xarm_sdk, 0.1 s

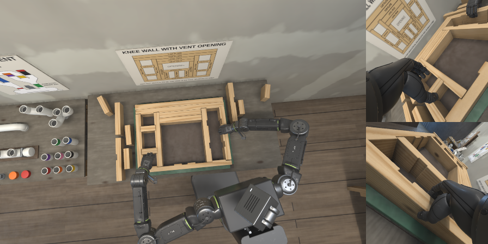R 433 -96 76, -2 -3 -100, 19 98 -3, 32, tips 12 16 104, 16 60 105, 3 61 106, -10 61 102, -23 60 91. L 383 421 249, 0 -1 -100, -88 48 0, 48, tips 13 -9 104, 18 -70 105, 3 -69 105, -10 -70 102, -23 -72 92. Base. Camera 322 238 1460, 19 -6 -98, -29 -96 0
right.set_servo_cartesian([432.6, -96.3, 76.0, -178.1, -1.0, 169.2])
right.set_gripper_position(337)
right.move_thumb(12.4, 16.0, 104.4)
right.move_index(16.4, 60.5, 105.3)
right.move_middle(3.1, 60.7, 105.6)
right.move_ring(-10.1, 60.7, 102.1)
right.move_little(-22.9, 60.3, 91.1)
left.set_servo_cartesian([383.4, 421.3, 249.1, -180.0, -0.4, -118.7])
left.set_gripper_position(506)
left.move_thumb(12.7, -9.1, 104.2)
left.move_index(17.9, -70.0, 105.5)
left.move_middle(3.2, -69.3, 105.1)
left.move_ring(-10.3, -69.9, 102.3)
left.move_little(-22.6, -71.5, 91.9)
base.move(0.0, 0.0, 0.0)

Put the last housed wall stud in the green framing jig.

right.set_servo_cartesian([430.3, -96.9, 75.4, -177.1, -1.2, 169.2])
right.set_gripper_position(179)
right.move_thumb(15.8, 53.9, 88.4)
right.move_index(16.9, 40.3, 99.0)
right.move_middle(3.6, 50.4, 102.3)
right.move_ring(-9.7, 56.8, 101.3)
right.move_little(-23.0, 58.8, 91.1)
left.set_servo_cartesian([383.5, 421.6, 248.9, -179.9, -0.4, -118.7])
left.set_gripper_position(510)
left.move_thumb(12.7, -9.2, 104.2)
left.move_index(17.4, -70.1, 105.4)
left.move_middle(3.2, -69.8, 105.1)
left.move_ring(-10.2, -70.6, 102.2)
base.move(0.2, 0.0, 0.0)
